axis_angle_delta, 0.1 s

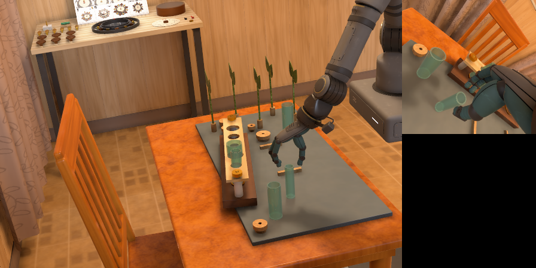R 448 220 120, 0 0 -100, 97 -26 0, 40, tips 12 13 104, 17 66 105, 3 65 105. Base. Camera 752 1483 845, -6 -90 -43, -99 12 -11

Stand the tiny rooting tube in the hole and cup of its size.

position: 0.1 -0.1 -0.7; gripper: 3.9; thumb: 0.0 0.0 0.0; index: 0.1 0.0 0.0; middle: 0.0 0.1 0.0
base: 0.0 0.0 0.0
